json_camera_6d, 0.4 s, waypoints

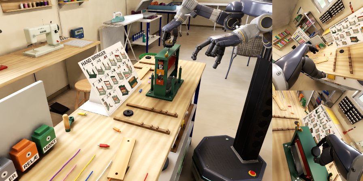R 186 -262 1184, 0 88 47, -96 13 -24, 23, tips 8 21 124, 16 73 126, 7 45 63, -10 43 56, -22 42 51. L 275 -118 832, -42 82 39, 90 32 28, 86, tips 15 4 124, 24 -97 125, 6 -98 126, -10 -40 66, -21 -39 59. Base. Camera 600, 0 -88 -47
{"right": {"position": [0.186, -0.262, 1.184], "rotation": [0.269, 0.449, -0.852, -0.963, 0.129, -0.236], "gripper": 0.023, "thumb": [0.008, 0.021, 0.124], "index": [0.016, 0.073, 0.126], "middle": [0.007, 0.045, 0.063], "ring": [-0.010, 0.043, 0.056], "little": [-0.022, 0.042, 0.051]}, "left": {"position": [0.275, -0.118, 0.832], "rotation": [-0.109, -0.465, 0.878, 0.903, 0.323, 0.283], "gripper": 0.086, "thumb": [0.015, 0.004, 0.124], "index": [0.024, -0.097, 0.125], "middle": [0.006, -0.098, 0.126], "ring": [-0.010, -0.040, 0.066], "little": [-0.021, -0.039, 0.059]}, "base": [0.000, 0.000, 0.000]}

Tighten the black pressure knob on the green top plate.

{"right": {"position": [0.178, -0.300, 1.187], "rotation": [0.266, 0.450, -0.853, -0.964, 0.129, -0.233], "gripper": 0.041, "thumb": [0.012, 0.007, 0.124], "index": [0.015, 0.087, 0.125], "middle": [0.007, 0.044, 0.069], "ring": [-0.010, 0.039, 0.060], "little": [-0.021, 0.039, 0.054]}, "left": {"position": [0.275, -0.117, 0.831], "rotation": [-0.109, -0.466, 0.878, 0.904, 0.322, 0.283], "gripper": 0.086, "thumb": [0.015, 0.004, 0.124], "index": [0.024, -0.097, 0.125], "middle": [0.006, -0.098, 0.126], "ring": [-0.010, -0.040, 0.066], "little": [-0.021, -0.039, 0.059]}, "base": [0.000, 0.000, 0.000]}
